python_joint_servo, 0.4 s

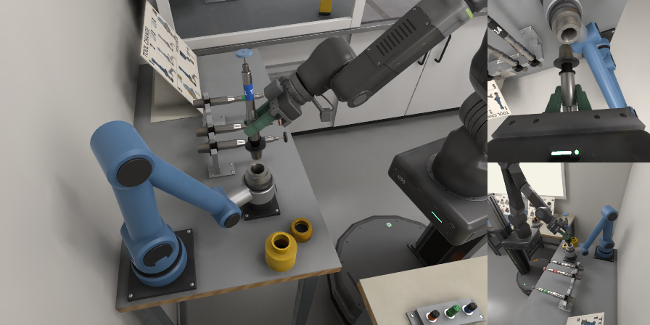R joints 19 24 114 -24 -11 31, 544 -216 268, 76 -19 -62, 35 93 14, 26. Torso joints 500. Camera 728 299 758, -20 -64 -75, -93 36 -6
arm.servo_j([0.338, 0.424, 1.989, -0.418, -0.184, 0.535])
arm.gripper.move(0.026)
torso.move(0.500)

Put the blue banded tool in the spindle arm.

arm.servo_j([0.296, 0.428, 2.041, -0.372, -0.310, 0.284])
arm.gripper.move(0.000)
